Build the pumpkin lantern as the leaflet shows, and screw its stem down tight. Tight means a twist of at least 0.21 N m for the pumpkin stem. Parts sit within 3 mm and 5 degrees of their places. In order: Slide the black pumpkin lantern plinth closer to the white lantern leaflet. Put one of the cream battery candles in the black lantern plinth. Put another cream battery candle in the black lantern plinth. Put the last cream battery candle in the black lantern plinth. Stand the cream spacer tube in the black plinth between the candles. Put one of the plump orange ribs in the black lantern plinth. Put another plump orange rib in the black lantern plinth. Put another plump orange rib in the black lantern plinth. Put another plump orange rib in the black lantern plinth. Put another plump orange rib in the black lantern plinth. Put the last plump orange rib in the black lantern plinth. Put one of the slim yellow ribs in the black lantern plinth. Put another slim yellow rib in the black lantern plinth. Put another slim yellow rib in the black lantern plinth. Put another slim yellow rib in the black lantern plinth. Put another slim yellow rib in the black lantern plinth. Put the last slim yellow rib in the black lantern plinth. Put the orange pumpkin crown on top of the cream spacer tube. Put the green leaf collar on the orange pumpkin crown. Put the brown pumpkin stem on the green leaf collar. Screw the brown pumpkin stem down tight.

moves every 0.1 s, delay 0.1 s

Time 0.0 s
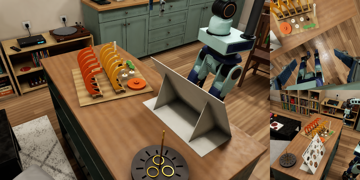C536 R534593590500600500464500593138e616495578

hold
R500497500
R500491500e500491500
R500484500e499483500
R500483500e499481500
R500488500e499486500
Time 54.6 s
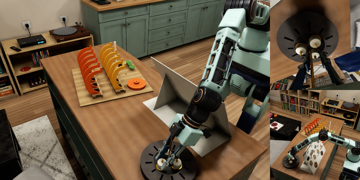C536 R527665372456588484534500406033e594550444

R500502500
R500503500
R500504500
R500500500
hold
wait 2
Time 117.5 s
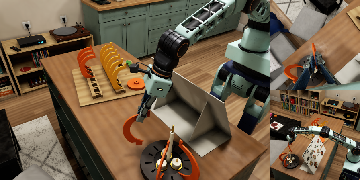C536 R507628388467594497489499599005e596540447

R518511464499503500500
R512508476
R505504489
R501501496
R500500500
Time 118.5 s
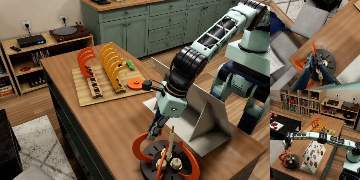C536 R515632375467594498492499600005e599552438

hold
hold
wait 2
R500501500
hold
R500501500
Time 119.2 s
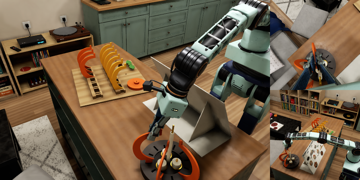C536 R515633375467594498492499600005e599552438

R500502501
R500503500
R499502500
R500502500
R500503500
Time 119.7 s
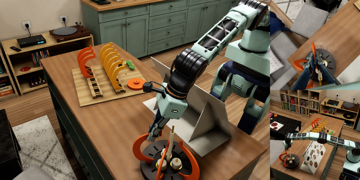C536 R515634375466594498492499600005e599552438

R500504500
R500505500
R500505500
R500505500
R500505500
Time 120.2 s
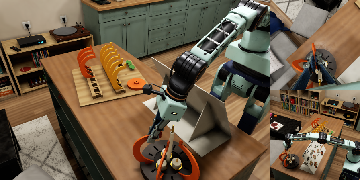C536 R515636375466594498492499600005e599553438

R500503500
R500502500
R500502500
R500503500
hold
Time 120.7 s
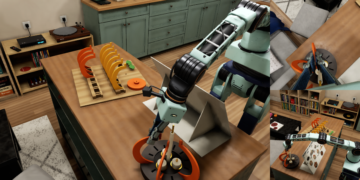C536 R515638375466594498492499600005e599554437

R500502500
R500503500
R500504500
R500505500
R500500500
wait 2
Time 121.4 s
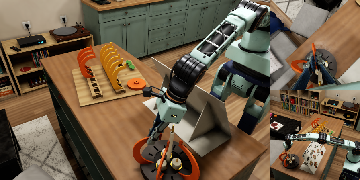C536 R515638375466594498492499600005e599554437

hold
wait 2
R500501500500500500514
R500501500500501500511
hold
hold
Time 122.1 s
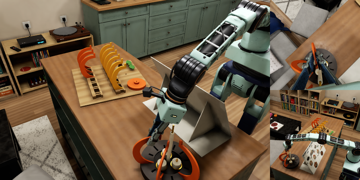C536 R515638375466594498493499600016e599554437

hold
hold
R501490500
R502481501
R501476504500499500500
R497479509500498499507
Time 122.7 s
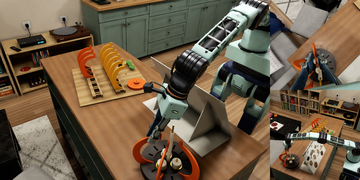C536 R516633375466594498493499600017e600551438

R490479516500498499500
R485480524499497498500
R482482532499496498500
R479486540500496497500
R478491546500496497500
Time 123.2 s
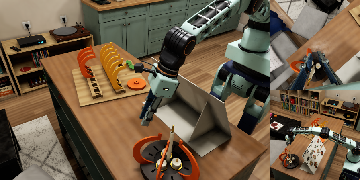C536 R509623388469595496487500599024e597540445

R477494550500496497500
R477496554500496497500
R478499553501497497500
R478501553501497497500
R478502552501496497500
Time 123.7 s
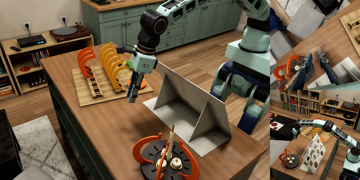C536 R497620416475597494480501598024e589532460

R478502554501496497500
R479503553501496497500
R479504554501497497500
R478504554501497497500
R478504555501496497500
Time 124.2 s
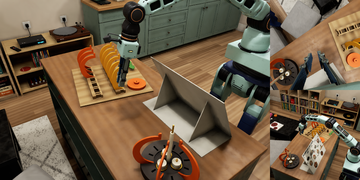C536 R485622445481598494473501596024e580533475

R479504553501496497500
R480504551502497498500
R482504545502497498500
R487503534501497499500
R491502523
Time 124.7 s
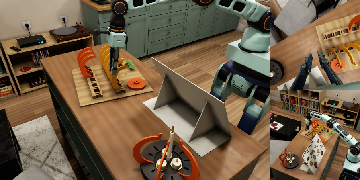C536 R475624472486599495467500594024e571545489

R495500511
hold
hold
hold
R500500500500500499500
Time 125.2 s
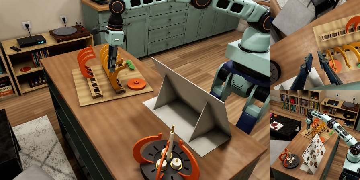C536 R473624476486599495466500594024e569548492

R500500500 B500498500
B500494500
B500488500
B500483500
B500480500
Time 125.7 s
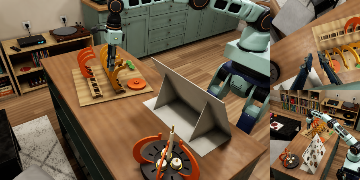C536 R471624479487599495466500594024e567550494

B499476500
B499473500
B500469500
B500467500
B499465500
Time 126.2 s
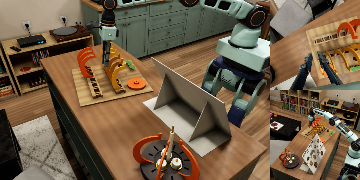C536 R463624491487599495466500594024e560550506

B499464500
B500463500
B500462500
B499463500
B499464500
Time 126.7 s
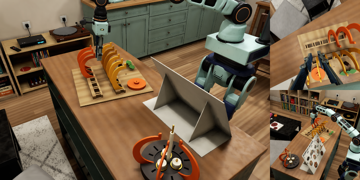C536 R452624508487599495466500594024e549550522

B500465500
B500467500
B500470500
B499473500
B499477500
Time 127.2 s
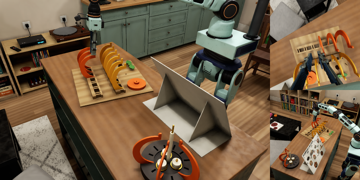C536 R443624523487599495466500594024e539550538

B500480500
B500484500
B500489500
B500493500
hold
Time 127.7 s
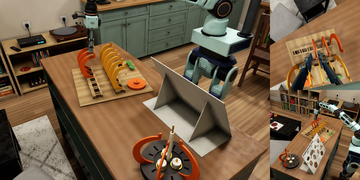C536 R438624530487599495466500594024e534550546

hold
hold
hold
hold
R499509499
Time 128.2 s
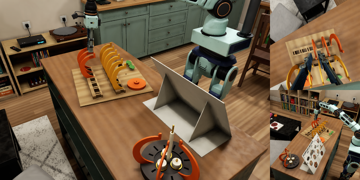C536 R438624530487599495466500594024e534550547

R497518498501500500500
R496526498
R496528498
R497525499
R498519499
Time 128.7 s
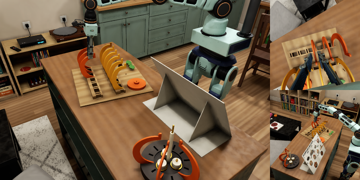C536 R437636530487599496466499594024e532557546

R499509499
hold
R500500500
R500500500500500501476
hold
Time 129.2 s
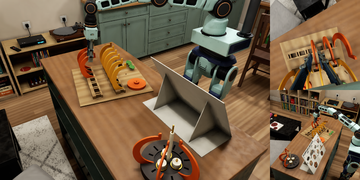C536 R436639529487599496466499594024e531560546

R500499500
hold
hold
hold
hold
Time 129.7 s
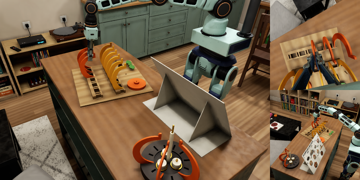C536 R436639529486599496466499594005e532558546

hold
R500494500
R500487500
R500481500
R501481498500498500500
R505484492500494500500
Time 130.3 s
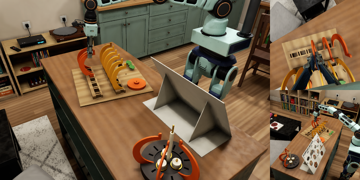C536 R436633529486599496466499594005e532556546

R511488484500489500500
R519489472500481501500
R526489462500474501500
R531490456499469501500
R533493453499467501500
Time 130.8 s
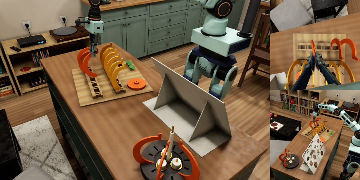C536 R445627516487599491437498578005e537542543

R534495452499465501500
R534496453499465500500
R534497453499465500500
R535498454499465499500
R537498454499464499500
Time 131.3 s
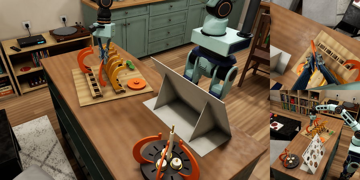C536 R463625490494598484403498523005e544532538

R538499455499464499500
R536500459500466499500
R533500463500468499500
R524500472500477499500
R516499482500485500500
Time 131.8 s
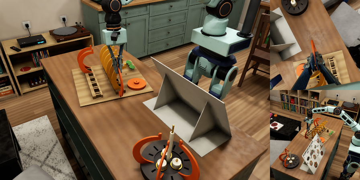C536 R482624468507598484408500461005e546533531

R509500492499492500500
R502500498
hold
hold
hold
